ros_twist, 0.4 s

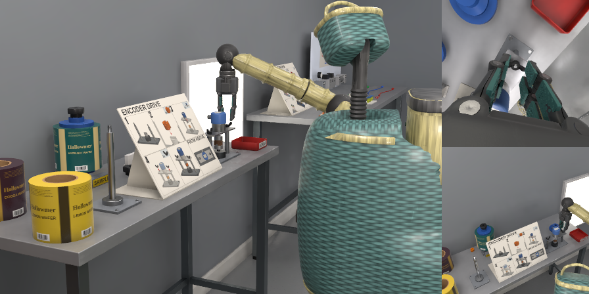R 560 -649 160, 1 1 -100, -100 -8 -1, 28. Camera 16 1579 519, 24 -95 -21, -97 -25 0

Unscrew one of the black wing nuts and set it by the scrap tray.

twist: {linear: {x: 0.001, y: -0.001, z: -0.002}, angular: {x: 0.02, y: 0.01, z: -1.94}}
gripper: {position: 0.028}
